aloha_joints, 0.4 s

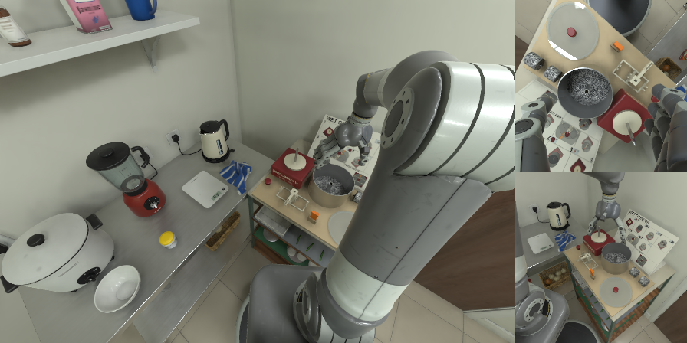R joints 3 11 -13 105 -19 76 -130, 525 -125 1229, 0 0 -100, -2 100 0, 147, tips 0 -87 177, 30 84 179, 0 84 179, -30 84 179. Torso joints 880. Base. Camera 16 161 1745, 64 4 -76, 6 -100 0
[0.057, 0.191, -0.231, 1.828, -0.326, 1.333, -2.271, 0.97, 0.000, -0.087, 0.177, 0.030, 0.084, 0.179, 0.000, 0.084, 0.179, -0.030, 0.084, 0.179, 0.880, 0.000, 0.000, 0.000]

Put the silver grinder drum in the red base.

[0.144, 0.367, -0.198, 1.762, -0.243, 1.197, -2.508, 0.77, 0.000, -0.073, 0.176, 0.030, 0.066, 0.178, 0.000, 0.066, 0.178, -0.030, 0.066, 0.178, 0.880, 0.000, 0.000, 0.000]
